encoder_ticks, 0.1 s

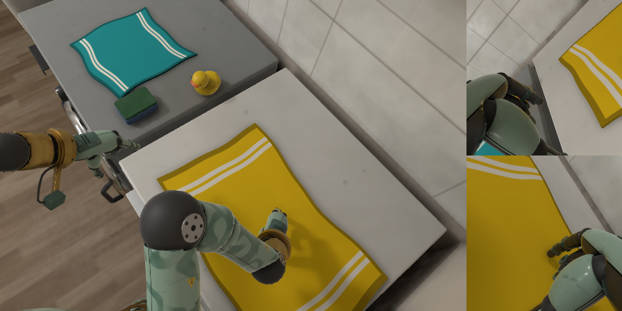R joints 125 -15 -38 134 -38 48 58, 357 -293 19, 0 2 -100, 93 -36 -1, 54, tips 12 -4 104, 13 88 103, 5 37 62. L joints 132 32 55 114 86 32 -132, 419 32 145, 9 -10 -99, -76 64 -13, 53, tips 13 5 104, 13 -84 105, 5 -37 63. Torso joints 658. Camera 191 -200 710, 44 2 -90, 15 -99 6
3473,1880,1613,3573,1613,2590,2713,54,12,-4,104,13,88,103,5,37,62,3546,2417,2673,3342,3030,2409,541,53,13,5,104,13,-84,105,5,-37,63,658

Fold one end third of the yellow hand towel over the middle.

3640,1952,1697,3535,1516,2410,2797,50,13,-3,105,13,84,104,5,36,63,3445,2319,2690,3211,3092,2385,473,47,12,5,104,13,-83,105,5,-37,62,658
